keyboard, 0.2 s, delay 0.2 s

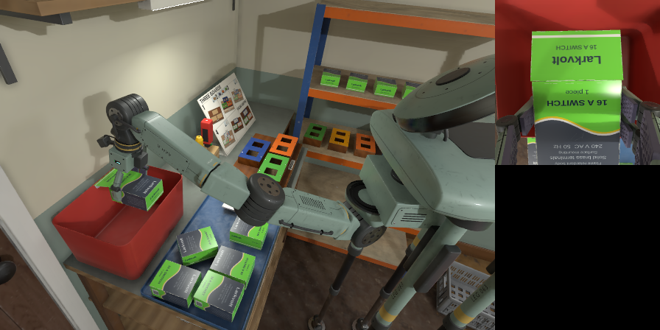R -306 541 590, -20 98 5, 31 2 95, 84. Base. Camera 788, 4 60 80, 100 -6 0

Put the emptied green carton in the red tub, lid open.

> a16 f54 s7 l1 x6
